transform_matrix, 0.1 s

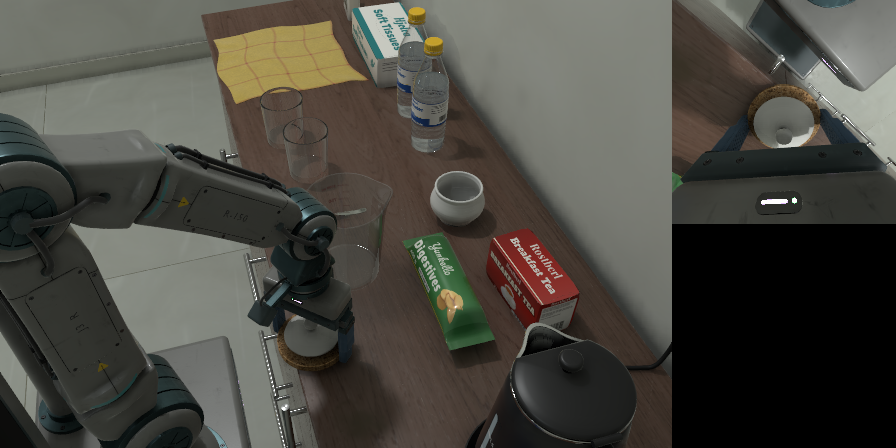R 288 95 833, 0 -1 -100, -71 70 0, 99. Camera 198 -484 1621, 16 70 -70, 96 -26 -4
matrix: -0.704 -0.710 -0.001 0.288 -0.710 0.704 -0.006 0.095 0.005 -0.003 -1.000 0.833; gripper: 0.099

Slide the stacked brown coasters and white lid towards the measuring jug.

matrix: -0.704 -0.710 -0.004 0.281 -0.710 0.704 -0.003 0.105 0.005 0.000 -1.000 0.833; gripper: 0.096
